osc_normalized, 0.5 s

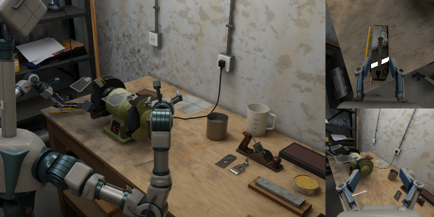R 384 -467 433, 90 43 -7, 43 -87 26, 96. L 687 369 81, 50 -36 -79, -73 -66 -17, 50. Base. Camera -735 -1056 1028, 79 42 -45, 47 -88 0

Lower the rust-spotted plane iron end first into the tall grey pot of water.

[0.000, 0.000, 0.000, 0.000, 0.000, 0.000, -1.00, 0.055, 0.270, 0.313, 0.532, -0.039, -0.129, 0.16, 0.000, 0.000, 0.000]
